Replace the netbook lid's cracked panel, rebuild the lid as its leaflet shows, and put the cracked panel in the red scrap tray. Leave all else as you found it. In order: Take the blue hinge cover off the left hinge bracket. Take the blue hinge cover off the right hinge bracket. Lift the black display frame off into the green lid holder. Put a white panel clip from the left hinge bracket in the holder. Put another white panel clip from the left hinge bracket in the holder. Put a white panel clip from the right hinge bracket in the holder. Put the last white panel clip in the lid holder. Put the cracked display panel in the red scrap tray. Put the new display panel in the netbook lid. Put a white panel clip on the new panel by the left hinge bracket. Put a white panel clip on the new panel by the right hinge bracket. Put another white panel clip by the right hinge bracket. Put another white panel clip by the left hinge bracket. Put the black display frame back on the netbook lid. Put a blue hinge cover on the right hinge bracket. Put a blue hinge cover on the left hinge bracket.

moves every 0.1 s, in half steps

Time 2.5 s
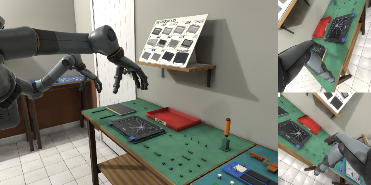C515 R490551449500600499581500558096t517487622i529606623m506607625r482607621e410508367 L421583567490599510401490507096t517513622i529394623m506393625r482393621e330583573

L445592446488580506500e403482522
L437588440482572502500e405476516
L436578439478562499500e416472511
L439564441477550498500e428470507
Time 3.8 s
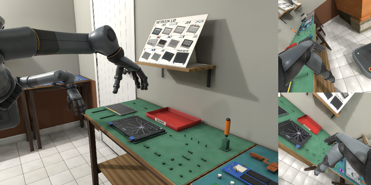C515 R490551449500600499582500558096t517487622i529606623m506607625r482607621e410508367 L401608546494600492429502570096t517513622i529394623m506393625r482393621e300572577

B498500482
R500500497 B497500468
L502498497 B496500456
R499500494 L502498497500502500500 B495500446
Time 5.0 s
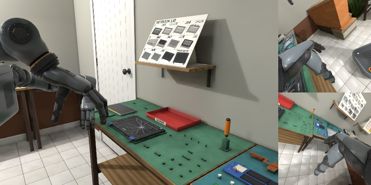C515 R459551368500600499599500510096t517487622i529606623m506607625r482607621e349508338 L431608497491600496474502597096t517513622i529394623m506393625r482393621e359572575

B494500442
B495500451
B496500461
R503500502 L500500503 B497500472
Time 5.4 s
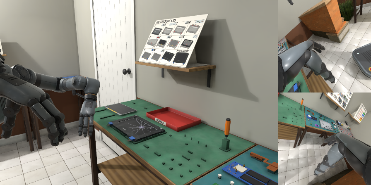C515 R442551348500600499600500494096t517487622i529606623m506607625r482607621e329508335 L434607480491600497490502599096t517513622i529394623m506393625r482393621e376572568

L500500503 B499500484
R502500504 L500500503 B501500496
B509500502
B521500506
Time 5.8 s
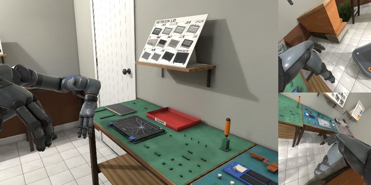C515 R440551346500600499600500492096t517487622i529606623m506607625r482607621e327508335 L435607478491600498492502600096t517513622i529394623m506393625r482393621e380572566

B533500508
B543501510
B552501512
B558501512
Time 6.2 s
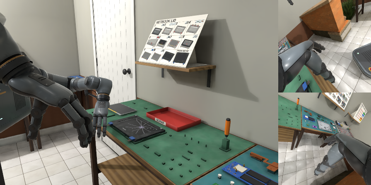C515 R462551348500600499600500495096t517487622i529606623m506607625r482607621e349508334 L453607480491600497489502599096t517513622i529394623m506393625r482393621e394572567

B562501512
B563501513
B563501513
B560501513
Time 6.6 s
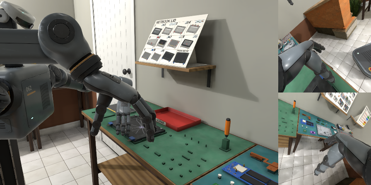C515 R494551353500600499600500499096t517487622i529606623m506607625r482607621e381508334 L480607484491600497485502599096t517513622i529394623m506393625r482393621e417572568

B554501512
B546500510
B537500507
B526500505
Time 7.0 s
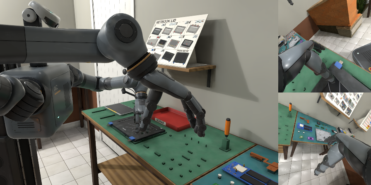C515 R519551357499600499600501502096t517487622i529606623m506607625r482607621e406508334 L500608488491599497482502598096t517513622i529394623m506393625r482393621e434572570

B514500504
B503500504
B498500514
B496500528
